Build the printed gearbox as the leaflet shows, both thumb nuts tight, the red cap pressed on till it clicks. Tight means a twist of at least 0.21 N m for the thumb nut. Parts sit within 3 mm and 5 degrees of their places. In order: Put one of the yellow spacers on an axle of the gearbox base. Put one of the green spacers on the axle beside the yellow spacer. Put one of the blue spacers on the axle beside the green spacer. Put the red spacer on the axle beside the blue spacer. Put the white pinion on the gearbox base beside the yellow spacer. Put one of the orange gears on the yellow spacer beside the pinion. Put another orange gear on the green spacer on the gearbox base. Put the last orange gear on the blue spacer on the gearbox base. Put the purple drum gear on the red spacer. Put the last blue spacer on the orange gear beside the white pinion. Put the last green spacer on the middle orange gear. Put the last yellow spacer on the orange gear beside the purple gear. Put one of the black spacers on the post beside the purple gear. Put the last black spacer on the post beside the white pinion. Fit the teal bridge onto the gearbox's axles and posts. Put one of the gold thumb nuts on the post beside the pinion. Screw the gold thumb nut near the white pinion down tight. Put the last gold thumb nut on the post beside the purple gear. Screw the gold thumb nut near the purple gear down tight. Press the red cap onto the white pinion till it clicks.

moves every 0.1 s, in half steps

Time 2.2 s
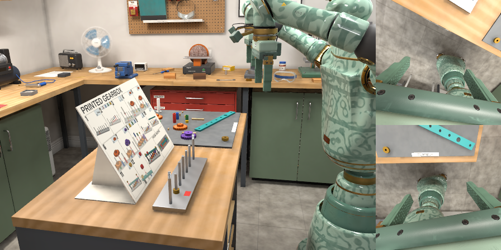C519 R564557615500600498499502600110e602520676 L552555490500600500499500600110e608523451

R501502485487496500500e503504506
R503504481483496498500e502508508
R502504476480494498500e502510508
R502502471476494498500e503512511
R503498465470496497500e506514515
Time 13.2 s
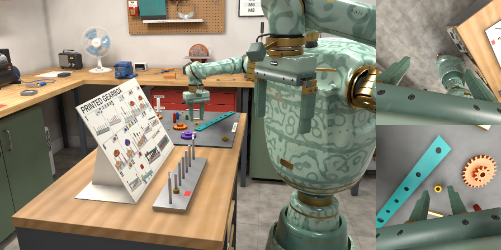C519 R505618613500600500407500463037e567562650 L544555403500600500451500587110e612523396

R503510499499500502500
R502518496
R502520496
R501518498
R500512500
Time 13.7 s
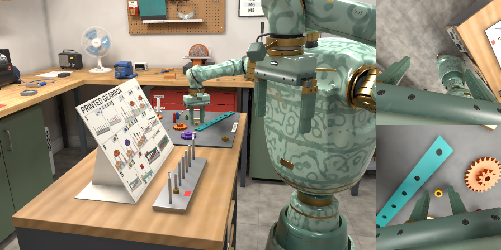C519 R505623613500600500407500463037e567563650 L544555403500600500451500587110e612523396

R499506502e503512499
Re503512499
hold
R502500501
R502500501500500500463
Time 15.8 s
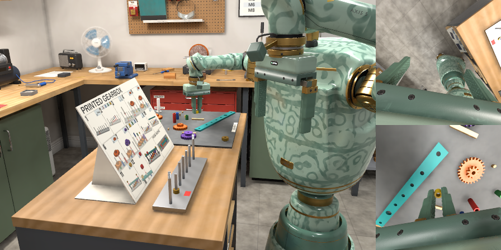C519 R505607611499600500407499463014e566558650 L544555403500600500451500587110e612523396

R493430430e437464498
R491450408e416470491
R491472399e404480484
R491490395e392494473
R490496392e386504463
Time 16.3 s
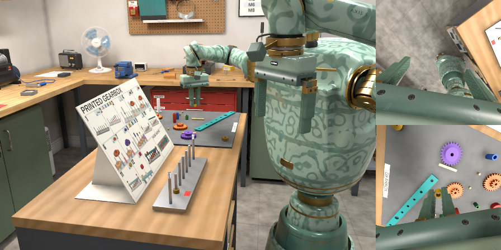C519 R503595587499600501407500463014e542551647 L544555403500600500451500587110e612523396

R490498392
R490500392
R489500391
R488500393
R486500392497502501500e408512409
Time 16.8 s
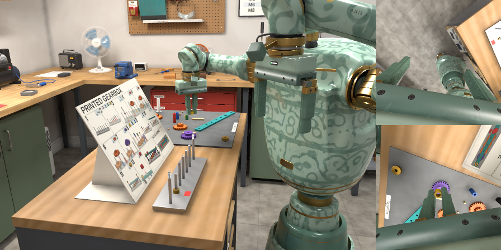C519 R499595558500600501407500463014e511556628 L544555403500600500451500587110e612523396

R487498390e419500401
R489496391e430498395
R489496391
R489498391
R490498392
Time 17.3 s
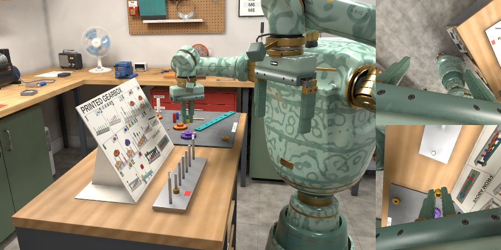C519 R496595529500600500407500464014e493555599 L544555403500600500451500587110e612523396

R490500392
R493500391
R492500393
R491500395e496508395
R491500395
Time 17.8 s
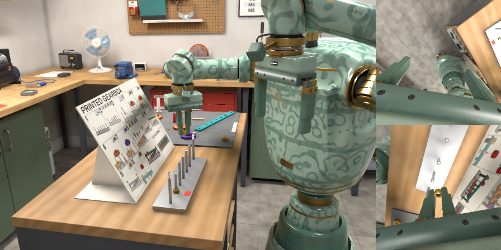C519 R494595499500600500407500464014e488555570 L544555403500600500451500587110e612523396

R490500392
R488502393497500501500
R489512398
R490522410
R492528443
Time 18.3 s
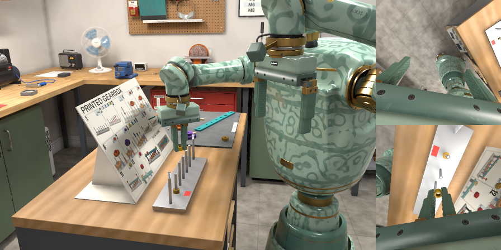C519 R492597474501600500407501464014e494557543 L544555403500600500451500587110e612523396

R497530476
R498520495
hold
hold
hold
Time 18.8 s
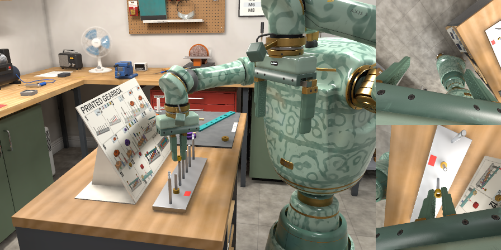C519 R491602468500600499407500464014e495560540 L544555403500600500451500587110e612523396

R501504503
R501508503
R500512500
R500514500502500501500
R499526502
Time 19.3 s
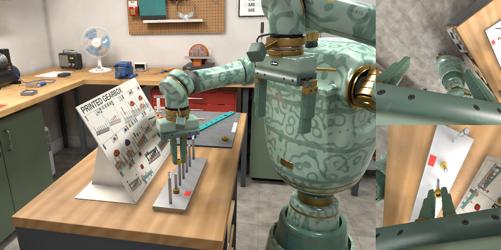C519 R491605468500600500407500464014e495561540 L544555403500600500451500587110e612523396

R499538502500500500500e504534500
R500546500
R500550500
R503550499
R502546501
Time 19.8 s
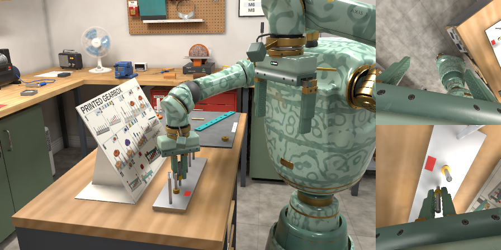C519 R491618468500600500407500464014e497571540 L544555403500600500451500587110e612523396

R500532500
R500518500
R500508500
hold
hold
R500500500500500500514
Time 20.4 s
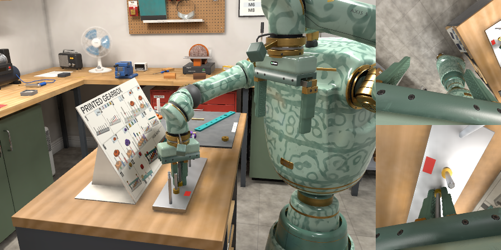C519 R491622468500600500407500464014e498574540 L544555403500600500451500587110e612523396

R500500500500500500510
hold
R502498501
R502494501
R500472500
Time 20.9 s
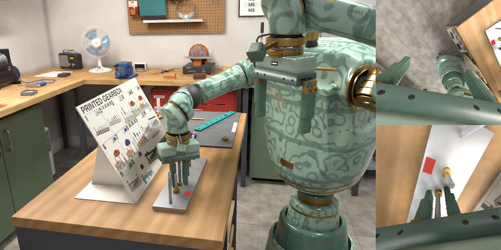C519 R491622468500600500407500464024e498574540 L544555403500600500451500587110e612523396

R499448502
R500428500
R501416503
R503412520
R503418545500498500513
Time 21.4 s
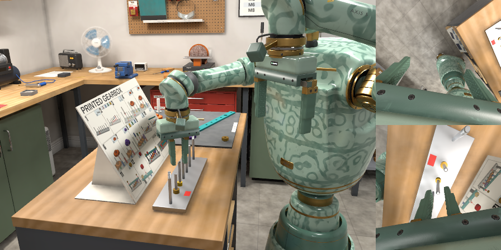C519 R491603470500600500407500464024e495561541 L544555403500600500451500587110e612523396

R503444574500496500500
R502472597501494498500
R502492608501494498500e478502599
R501500610501494498500e485510603
R502504613503492499500e493508605
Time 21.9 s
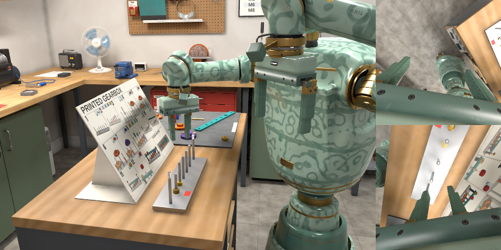C519 R491595494499600499409499460037e489557566 L544555403500600500452500587110e612523396

R503504616503492499500
R503502616504494497500
R503500616502494496500
R503500616501494498500
R505500617503494499500
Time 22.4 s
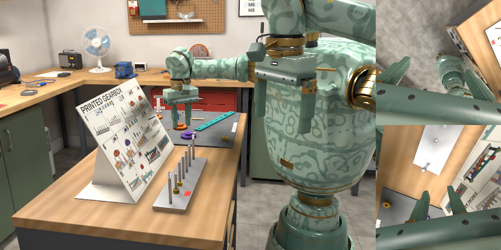C519 R491595525499600499411499454037e492557596 L544555403500600500451500587110e612523396

R506502615503494499500
R504502614501494498500
R502502613501494498500
R502502613503494499500
R503500611503494499500
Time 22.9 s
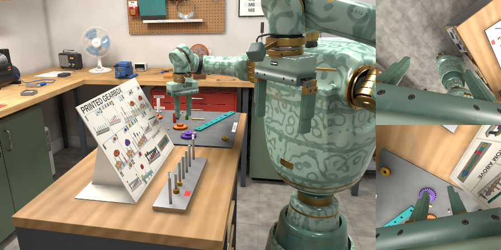C519 R492595553500600499414499449037e509556625 L544555403500600500451500587110e612523396

R504500609503492499500
R504500609
R503500611500494500500
R503500611500494500500
R505500612502494501500
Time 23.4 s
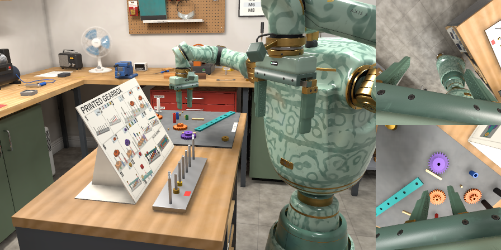C519 R493595582500600499417499444037e535550644 L544555403500600500451500587110e612523396

R505498612502494501500
R503496611501494498500e582494522
R504498614503494499500e569506515
R505504612502492501500
R504518605
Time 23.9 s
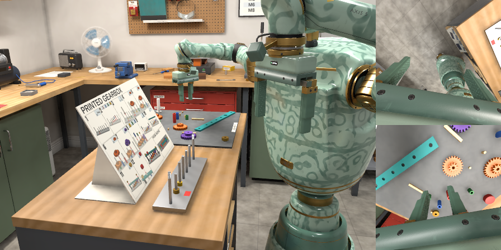C519 R494595616500600499421499439037e558549650 L544555403500600500451500587110e612523396

R502538597503494499500
R499562572e526534503
R498578549502498501500e513542500
R498570524
R500550509
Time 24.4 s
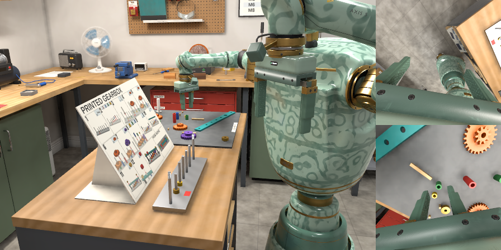C519 R494611633500600499423500436037e564557650 L544555403500600500452500587110e612523396

R499526502
hold
hold
hold
R499514502
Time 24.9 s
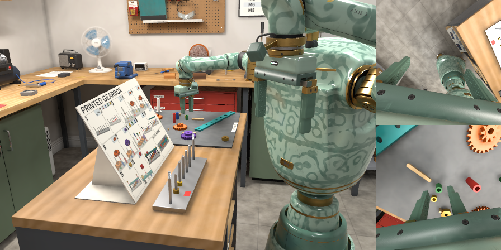C519 R494615634500600500423500436037e564558650 L544555403500600500451500587110e612523396

R496528503
R496530503
R499526502500498500500e498516499
R502518501
R502510501
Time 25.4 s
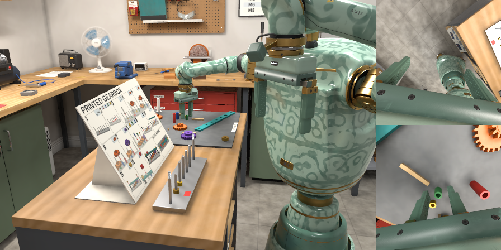C519 R493622634500600500423500436037e563560650 L544555403500600500452500587110e612523396

hold
hold
R500498500500502500463
hold
hold
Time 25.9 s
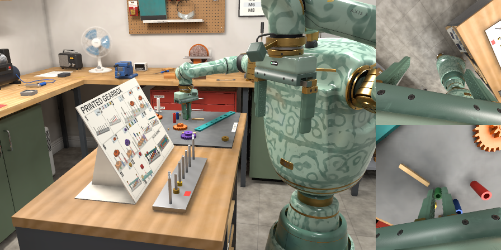C519 R493622634500600500423500436014e563560650 L544555403500600500451500587110e612523396

hold
hold
R499492502
R499484502
R500474500
R503468499
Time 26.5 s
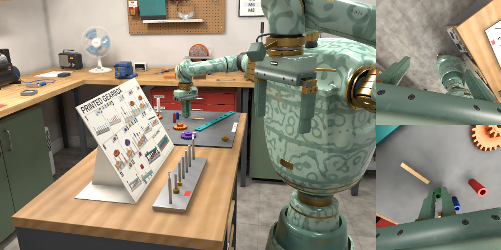C519 R493620634500600500423500436014e563559650 L544555403500600500451500587110e612523396

R503478499
R500492500
hold
hold
R503474499
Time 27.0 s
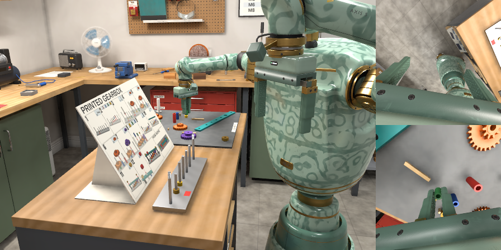C519 R493616634500600500423500436014e563558650 L544555403500600500451500587110e612523396

R503446495
R502426480e497478501
R500418459e482474499
R498428433500502500500
R500446413498504499500
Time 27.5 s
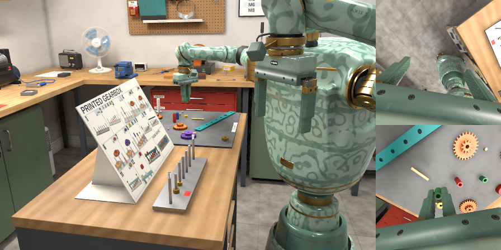C519 R493598626499600500422500437014e561551650 L544555403500600500451500587110e612523396

R500468400498504499500
R500484395498504499500e444490490
R499494393498504499500e434498487
R499500393498504499500e425502482
R501500394498506499500e418506476
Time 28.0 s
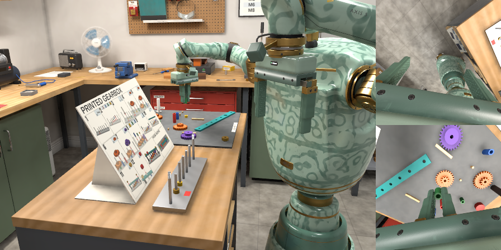C519 R493593601500600500420500440014e545548647 L544555403500600500451500587110e612523396

R501498394e411514467
R500500391500504500500
R500504391500504500500
R500502391497504501500
R501500394497504501500
